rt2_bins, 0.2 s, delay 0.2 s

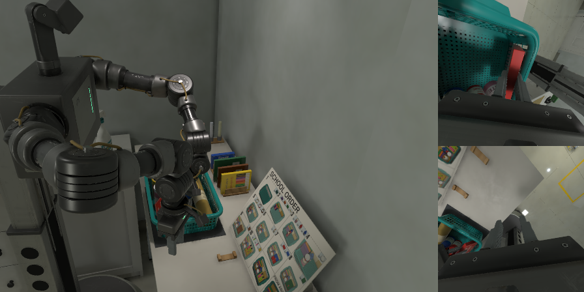R 428 -383 1103, 0 0 -100, -42 -91 0, 36. L 389 -31 955, -56 -10 -82, -80 -16 57, 17. Base. Camera 452 -1072 1820, 10 86 -51, 100 -9 4

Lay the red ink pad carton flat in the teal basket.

0 128 128 128 128 128 128 171 128 128 119 128 129 129 237 128 128 128
